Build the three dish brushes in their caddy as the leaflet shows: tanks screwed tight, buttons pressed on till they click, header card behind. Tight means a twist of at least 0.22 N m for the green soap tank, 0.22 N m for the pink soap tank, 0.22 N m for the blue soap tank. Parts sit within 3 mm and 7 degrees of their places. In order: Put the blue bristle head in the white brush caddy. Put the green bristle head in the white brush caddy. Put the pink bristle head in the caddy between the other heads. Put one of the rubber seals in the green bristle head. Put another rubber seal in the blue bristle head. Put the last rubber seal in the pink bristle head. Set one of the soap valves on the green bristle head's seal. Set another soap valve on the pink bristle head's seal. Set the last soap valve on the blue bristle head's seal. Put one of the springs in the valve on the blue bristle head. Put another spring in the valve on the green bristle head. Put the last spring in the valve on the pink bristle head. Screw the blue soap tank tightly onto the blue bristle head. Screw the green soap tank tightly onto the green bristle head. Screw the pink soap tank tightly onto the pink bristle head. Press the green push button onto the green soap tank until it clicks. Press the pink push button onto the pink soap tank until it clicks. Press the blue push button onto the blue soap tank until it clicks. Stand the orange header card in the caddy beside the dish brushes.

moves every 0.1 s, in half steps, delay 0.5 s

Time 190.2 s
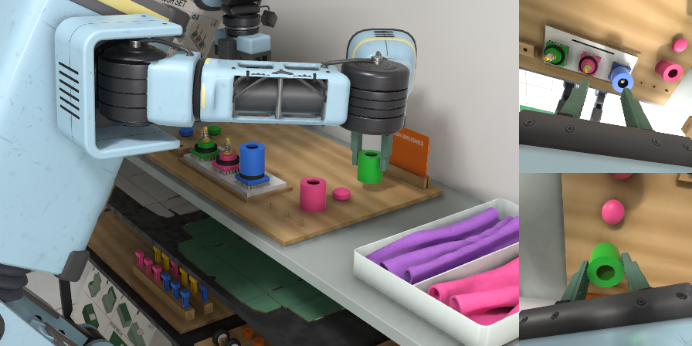C522 R551635592501600500416501555047e541579516 L491607607501600500577499437049e447557671

R408468541500476500500 L460514594500402500500e416500544
R408468541500476500500 L461514592500404500500e415502539
R406470542499476502500 L461516592500404500500e417506533
R406474542499476502500 L461518592500404500500e417512528
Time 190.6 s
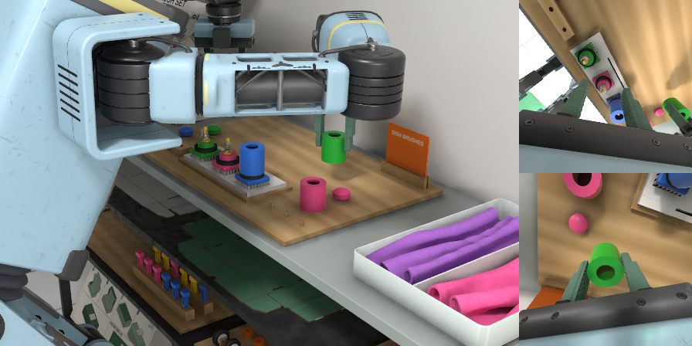C522 R532627601501600501408500540047e541575524 L483607628502600500600498506049e430557685

R406478542500476500500 L460520594500402500500e418516524
R405478544502476501500 L460520594499402502500e419516519
R406482542502476501500 L462520590499404502500e425516514
R406492542500476500500 L464522587500404500500e434516508
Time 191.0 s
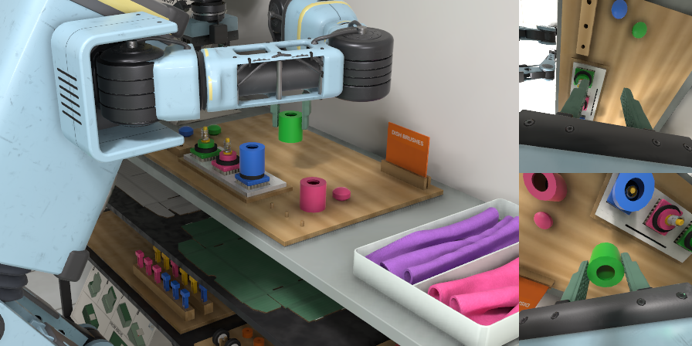C522 R512621610501600500402500522047e538572537 L474610648502600501570498572049e411557694

R408506541500476500500 L467522577500408500500e443514505
R428534531500476500500 L475520558500424500500
R456560518502478501500 L485520536501446498500
R480564508501486503500 L494514515500470500500
